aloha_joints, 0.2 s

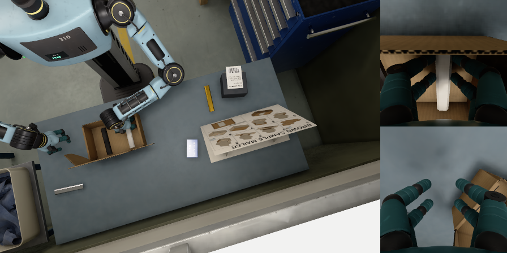R joints 47 61 -59 124 -111 94 120, 387 -226 123, 0 0 -100, -44 90 0, 35, tips 18 -26 131, 19 26 131, -19 26 131, -19 -26 131. L joints 47 28 -76 105 52 -92 -18, 380 57 30, 1 0 -100, 1 100 1, 22, tips 19 19 130, 19 -19 131, -19 -19 131, -19 19 131. Torso joints 739. Base. Camera 601 321 1110, -12 4 -99, 28 96 0
[0.826, 0.487, -1.330, 1.839, 0.902, -1.603, -0.320, 0.19, 0.019, 0.019, 0.130, 0.019, -0.019, 0.131, -0.019, -0.019, 0.131, -0.019, 0.019, 0.131, 0.825, 1.065, -1.033, 2.158, -1.930, 1.635, 2.102, 0.31, 0.018, -0.026, 0.131, 0.019, 0.026, 0.131, -0.019, 0.026, 0.131, -0.019, -0.026, 0.131, 0.739, 0.000, 0.000, 0.000]

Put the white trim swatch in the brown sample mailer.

[0.809, 0.489, -1.342, 1.825, 0.880, -1.574, -0.325, 0.17, 0.019, 0.019, 0.130, 0.019, -0.018, 0.131, -0.019, -0.019, 0.131, -0.019, 0.018, 0.131, 0.856, 1.080, -1.031, 2.017, -1.905, 1.603, 1.750, 0.33, 0.018, -0.026, 0.131, 0.019, 0.026, 0.131, -0.019, 0.026, 0.131, -0.019, -0.026, 0.131, 0.739, 0.000, 0.000, 0.000]
